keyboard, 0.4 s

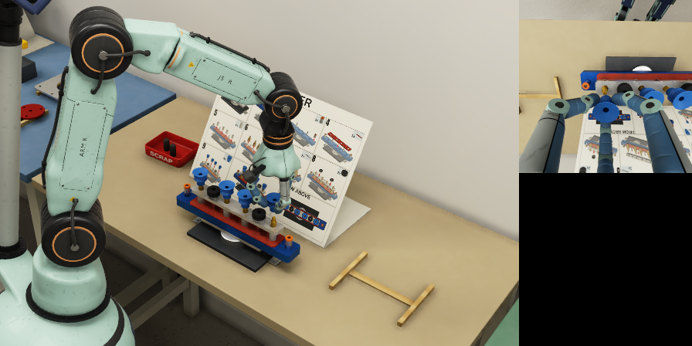R 49 957 1248, -1 100 0, -38 -1 92, 22, tips 0 -18 146, 17 10 146, -17 10 145. Base. Camera 1966, 1 58 82, 100 -2 0

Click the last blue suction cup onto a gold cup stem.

> f9 s2 x15
